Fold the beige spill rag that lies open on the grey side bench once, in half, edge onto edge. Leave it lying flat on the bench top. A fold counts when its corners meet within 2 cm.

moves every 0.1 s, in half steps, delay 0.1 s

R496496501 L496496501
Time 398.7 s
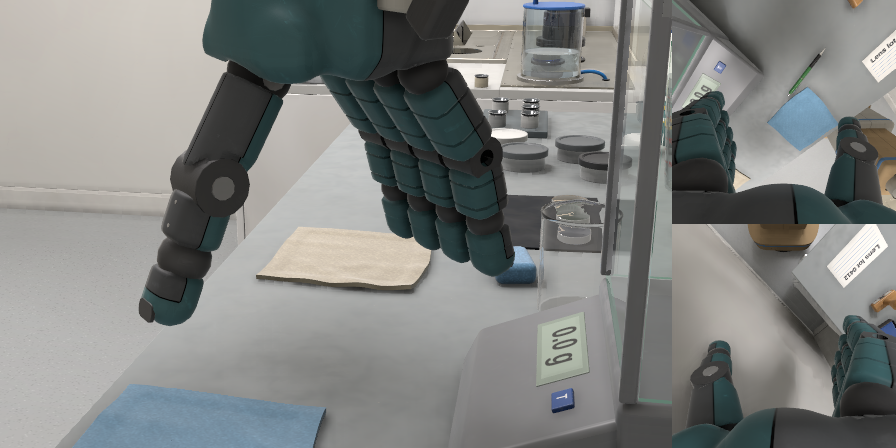C518 R445536266499600501584500554156t500404681i543593684m514593684r486593684l457593684e379496308 L503547380500600501416500445156t500597680i543407683m514407683r486407683l457407683e484487460

R496492501 L498490501
R496478501e505472495 L498476501e500490492
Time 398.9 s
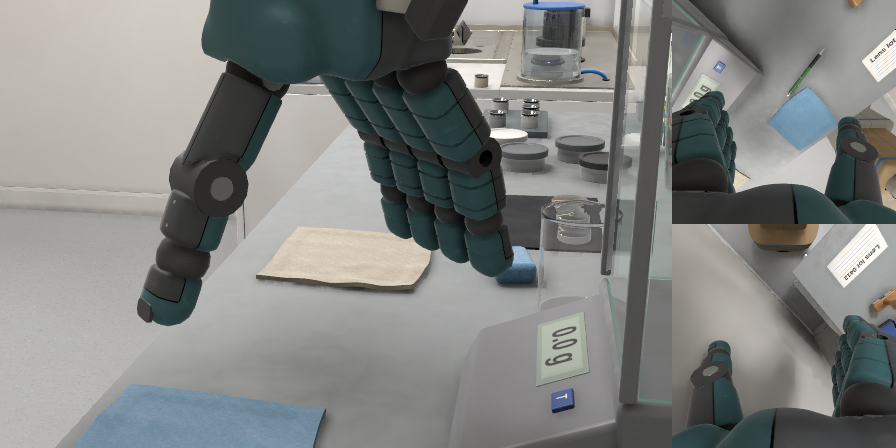C518 R445535266499600501584500554156t500404681i543593684m514593684r486593684l457593684e379496308 L503546380500600501416500445156t500597680i543407683m514407683r486407683l457407683e484487459

R496464501e503456497 L498464501e498478493
R496458501e505450497 L497460503e496476493
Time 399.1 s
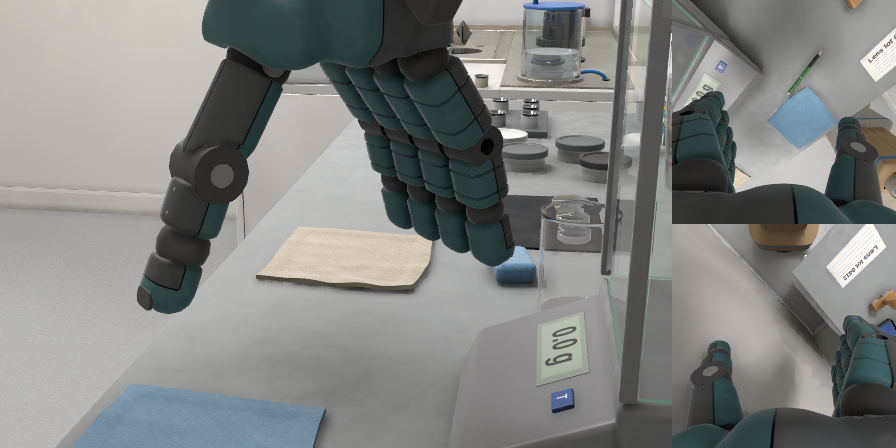C518 R445532265499600501584500554156t500404681i543593684m514593684r486593684l457593684e379492308 L503543379500600501416500445156t500597680i543407683m514407683r486407683l457407683e484483459

R495472503e505460497 L495470503e496484493
R495486503
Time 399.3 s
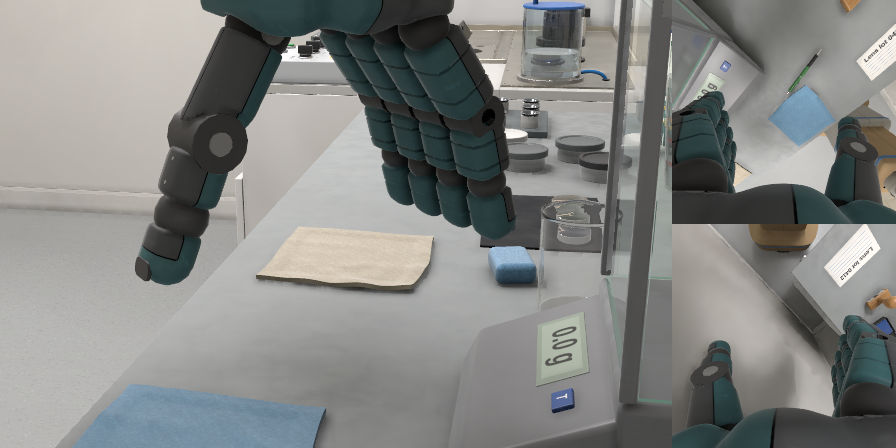C518 R445528266499600501584500554156t500404681i543593684m514593684r486593684l457593684e379489308 L503539380500600501416500445156t500597680i543407683m514407683r486407683l457407683e484480460

L498494501
hold
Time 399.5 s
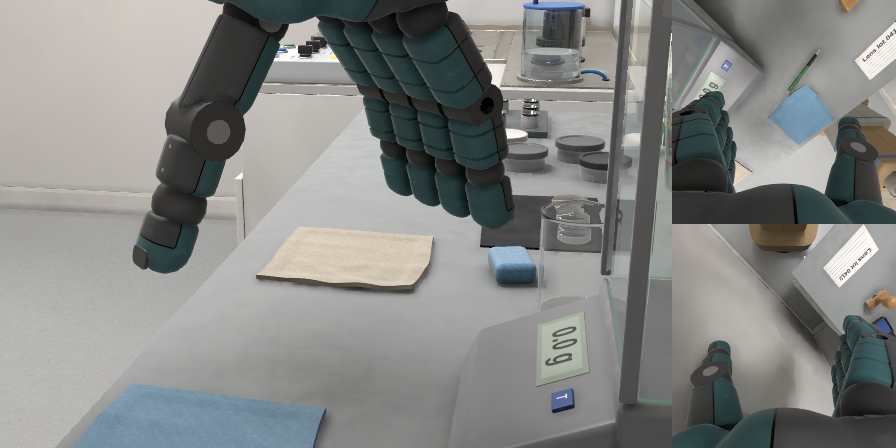C518 R445529266499600501584500554156t500404681i543593684m514593684r486593684l457593684e379489308 L503539380500600501416500445156t500597680i543407683m514407683r486407683l457407683e484480459

hold
hold
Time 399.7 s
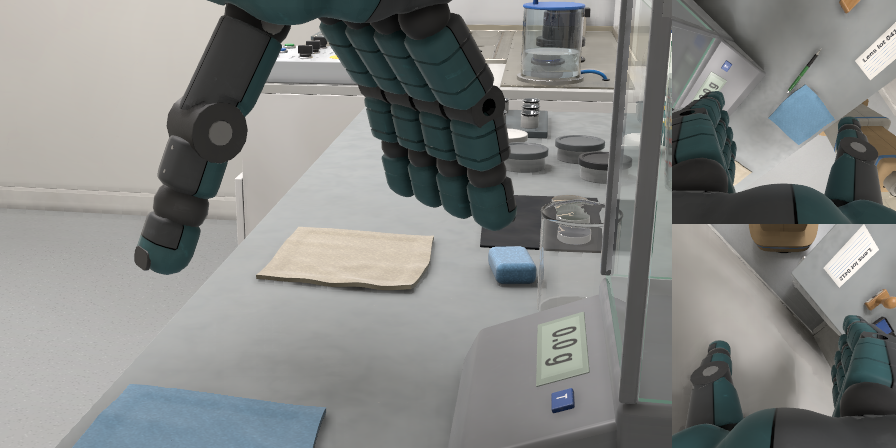C518 R445528266499600501584500554156t500404681i543593684m514593684r486593684l457593684e379489308 L503539380500600501416500445156t500597680i543407683m514407683r486407683l457407683e484480460

L499496514500502500500t500496500i500504500m500504500r500504500l500504500
L501496529502504500500t500491500i500509500m500509500r500509500l500509500
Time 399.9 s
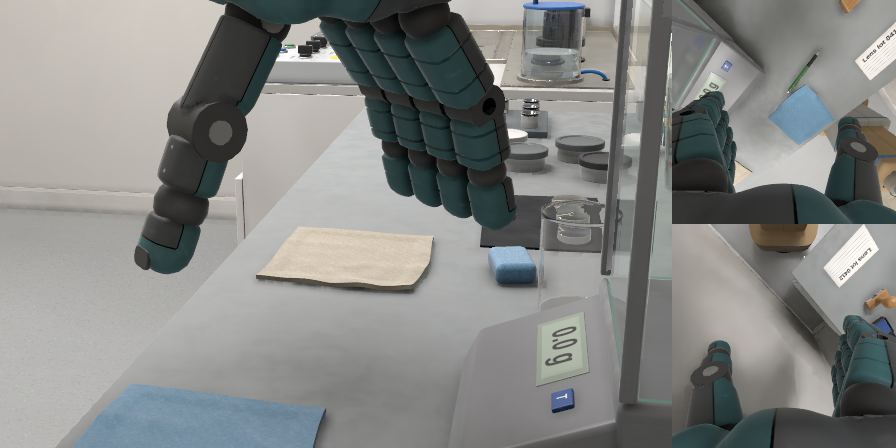C518 R445528266499600501584500554156t500404681i543593684m514593684r486593684l457593684e379489308 L503539381500600501416500446156t500595681i543409684m514409684r486409684l457409684e484479460

L506496551503508503500t500488500i500512500m500512500r500512500l500512500
L510498570505512505500t500489500i500511500m500511500r500511500l500511500
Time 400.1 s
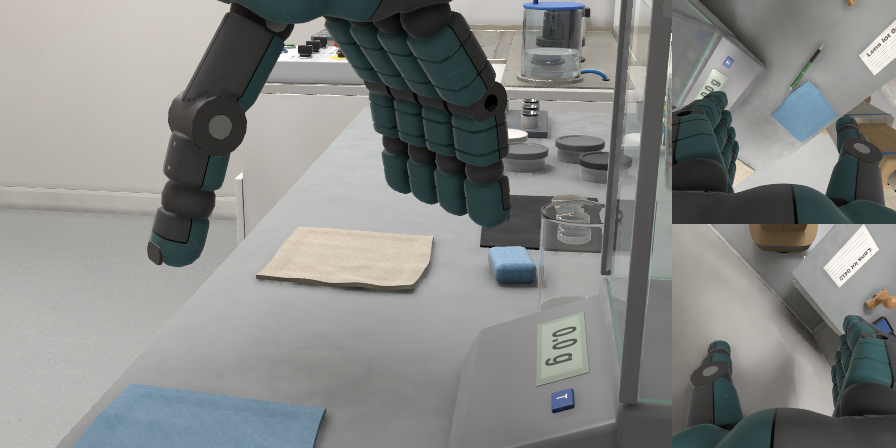C518 R445528266499600501584500554156t500404681i543593684m514593684r486593684l457593684e379489308 L504540387498600503414500449145t500588681i543417684m514417684r486417684l457417684e485472464

L515502592508516508500t500490500i500511500m500511500r500511500l500511500
L518504603510518511500t500490500i500511500m500511500r500511500l500511500
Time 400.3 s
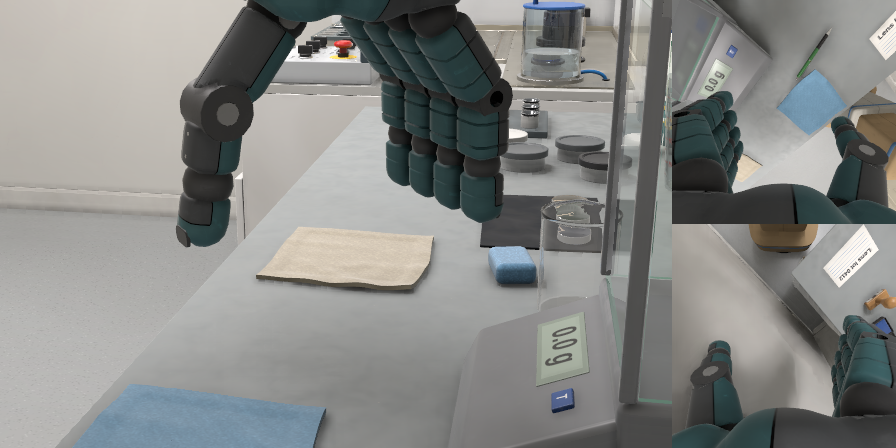C518 R445528266499600501584500554156t500404681i543593684m514593684r486593684l457593684e379489308 L505540395496600506412499453136t500583681i543422684m514422684r486422684l457422684e485458470

L519504608512518511500t500490500i500511500m500511500r500511500l500511500
L519506608512518511500t500491499i500511500m500511500r500511500l500511500
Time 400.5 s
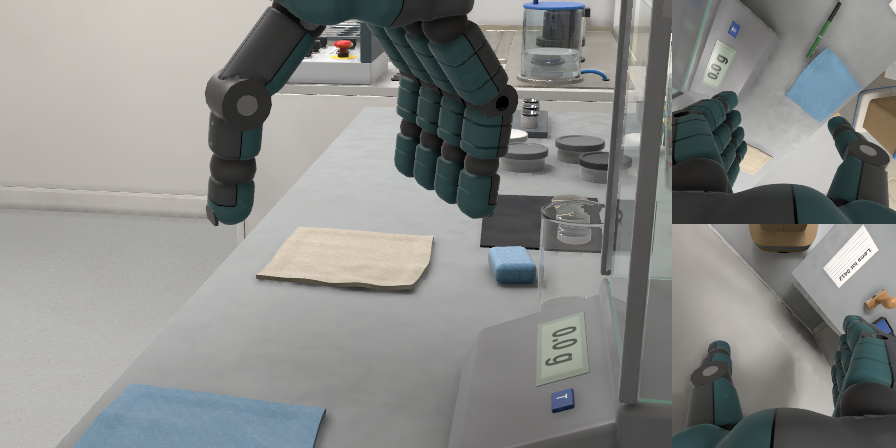C518 R445528266499600501584500554156t500404681i543593684m514593684r486593684l457593684e379489308 L508541406492599510409497460124t500578681i543428684m514428684r486428684l457428684e486442471

L517510607513518513500t500491499i500511500m500511500r500511500l500511500
L517512607513518513500t500491499i500511500m500511500r500511500l500511500
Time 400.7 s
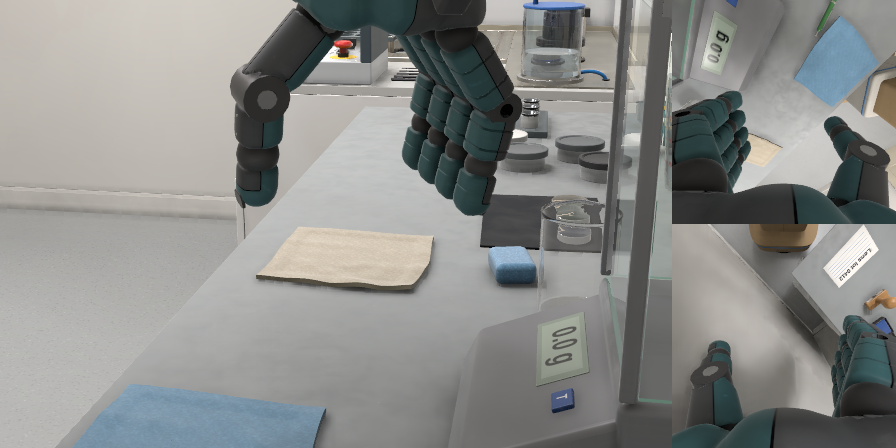C518 R445528266499600501584500554156t500404681i543593684m514593684r486593684l457593684e379489308 L510543417488598515406494466112t500573681i543435684m514435684r486435684l457435684e486433470

L517516609511520513500t500490500i500511500m500511500r500511500l500511500
L517518609510520511500t500489500i500511500m500511500r500511500l500511500
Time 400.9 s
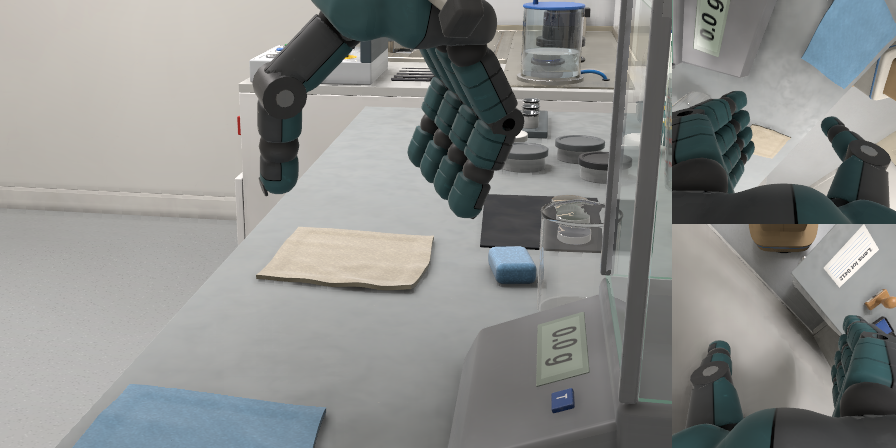C518 R445528266499600501584500554156t500404681i543593684m514593684r486593684l457593684e379489308 L513547431483596521404489474098t500567681i543443684m514443684r486443684l457443684e486430470

L515522609506520510500t500489500i500511500m500511500r500511500l500511500
L515526607504522509500t500489500i500511500m500511500r500511500l500511500
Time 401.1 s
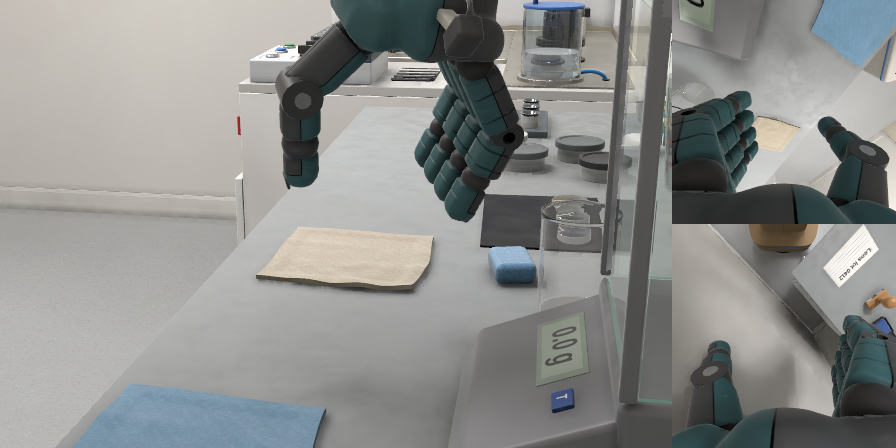C518 R445528266499600501584500554156t500404681i543593684m514593684r486593684l457593684e379489308 L516550443481595523403485481086t500561681i543449684m514449684r486449684l457449684e484431472

L514532602501522506500t500489500i500512500m500512500r500512500l500512500
L512538602495522505500t500489500i500512500m500512500r500512500l500512500
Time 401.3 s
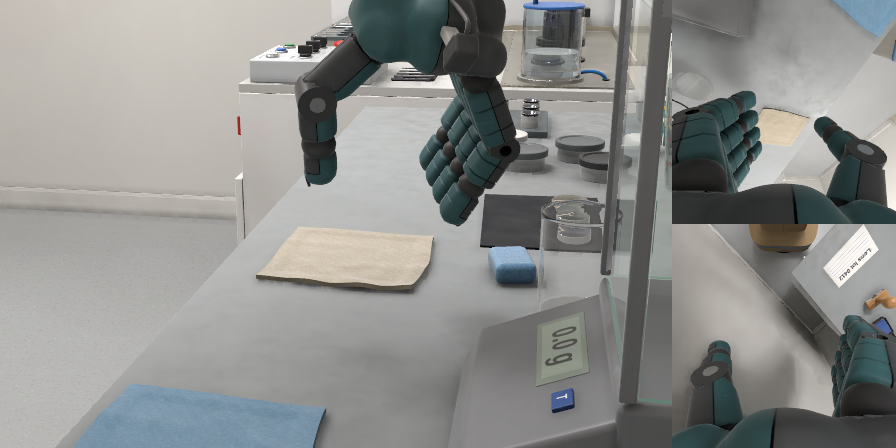C518 R445528266499600501584500554156t500404681i543593684m514593684r486593684l457593684e379489308 L518554454480595524402482490073t500555681i543456684m514456684r486456684l457456684e482435475

L511542597490524500500t500489500i500513500m500513500r500513500l500513500
L510548593484526496500t500488500i500513500m500513500r500513500l500513500
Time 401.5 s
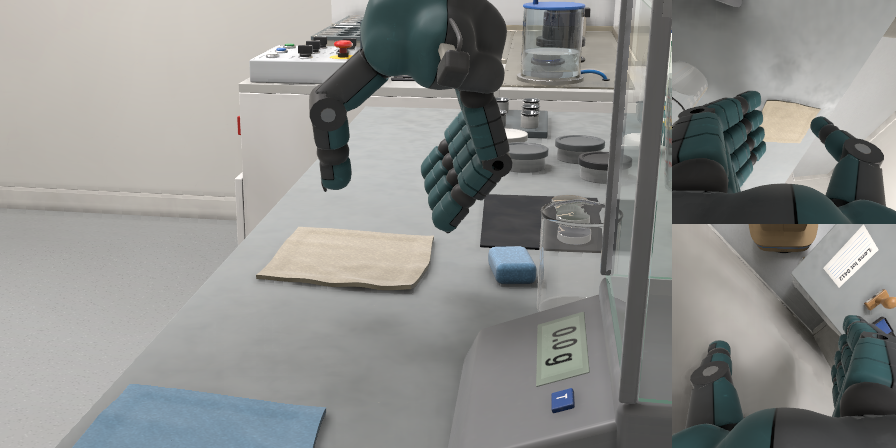C518 R445528266499600501584500554156t500404681i543593684m514593684r486593684l457593684e379489308 L519560464481596521402481500060t500550681i543464684m514464684r486464684l457464684e479438479

L511550583480526491500t500488500i500506500m500506500r500506500l500506500
L508550570475524486500t500488500i500506500m500506500r500506500l500506500
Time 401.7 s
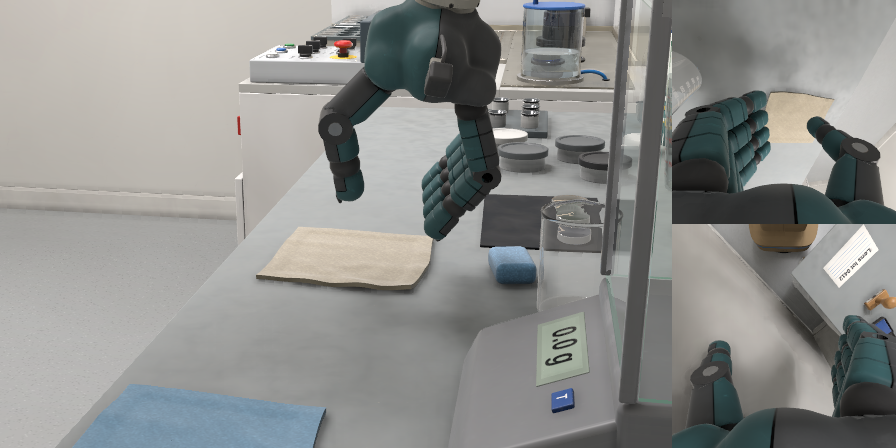C518 R445528266499600501584500554156t500404681i543593684m514593684r486593684l457593684e379489308 L521566473486598514402484510049t500544681i543468684m514468684r486468684l457468684e475441483

L505544555477520484500t500488500
L503536540481516487500t500498499i500503499m500503499r500503499l500503499
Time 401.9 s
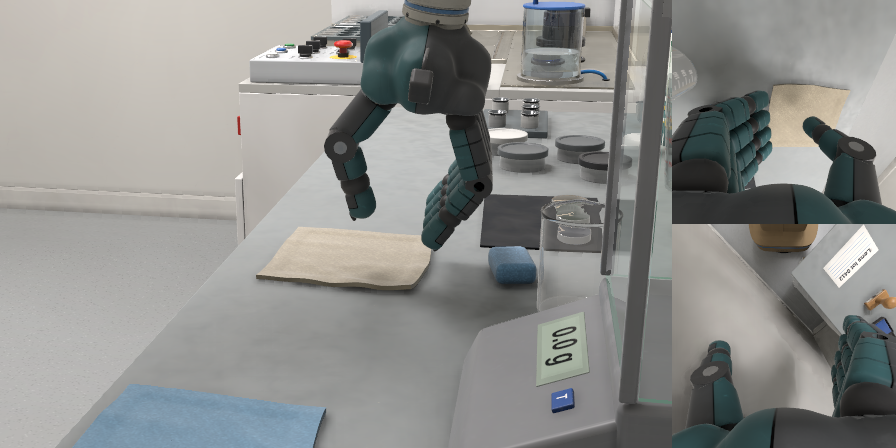C518 R445528266499600501584500554156t500404681i543593684m514593684r486593684l457593684e379489308 L522571478491599507402490518041t500538681i543471684m514471684r486471684l457471684e471444487

L501524523486510490500t500490497i500506498m500506498r500506498l500506498
L499514512492506492500t500495500i500501500m500501500r500501500l500501500
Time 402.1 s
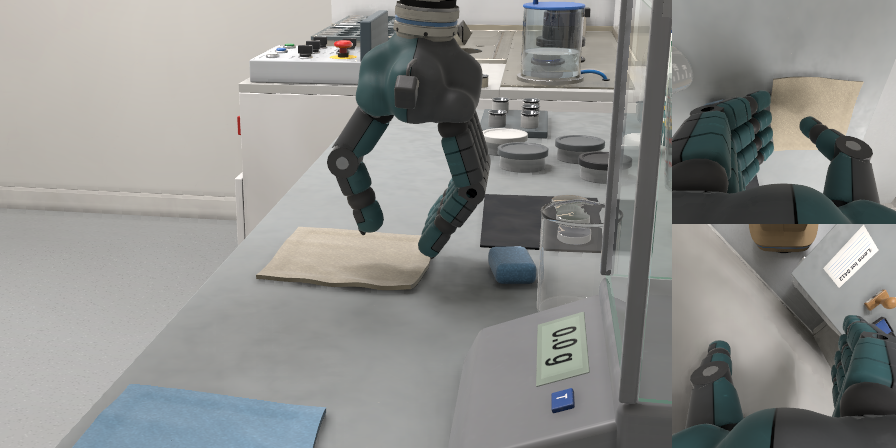C518 R445528266499600501584500554156t500404681i543593684m514593684r486593684l457593684e379488307 L522574480493600502403493521039t500537680i543472683m514472683r486472683l457472683e469448489

hold
Lt500497501
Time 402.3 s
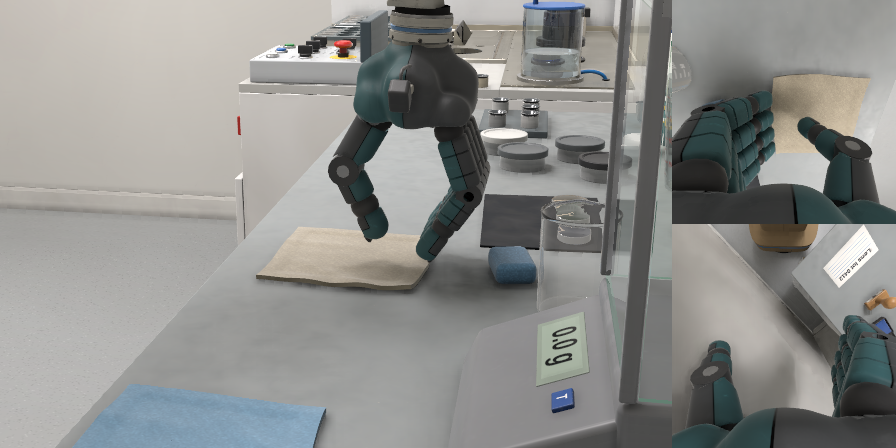C518 R445528266499600501584500554156t500404681i543593684m514593684r486593684l457593684e379488307 L522575480495600501403495523035t500533680i543473683m514473683r486473683l457473683e468448490

Lt500494498i500503499m500503499r500503499l500503499
Lt500498500i500499500m500499500r500499500l500499500
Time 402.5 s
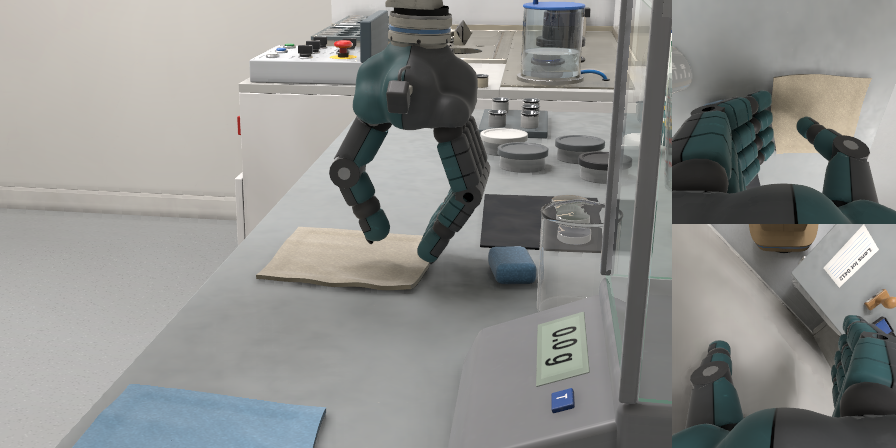C518 R445528266499600501584500554156t500404681i543593684m514593684r486593684l457593684e379488307 L522575480495600501403495523031t500531680i543474683m514474683r486474683l457474683e468448490

Li500499500m500499500r500499500l500499500
hold
L496494501
